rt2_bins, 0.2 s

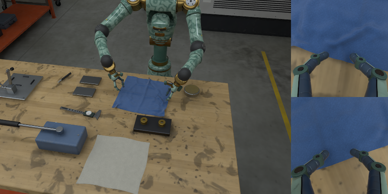R 458 -166 922, 19 46 -87, 94 -34 2, 28, tips 0 -20 96, 0 19 97. L 489 99 922, 7 -45 -89, -99 -12 -2, 28, tips 0 19 96, 0 -19 97. Camera 1512 157 1829, -73 -13 -67, -17 99 0

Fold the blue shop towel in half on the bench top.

0 116 128 126 117 133 158 167 128 128 128 128 128 128 118 128 126 135 132 104 170 128 128 128 128 128 128
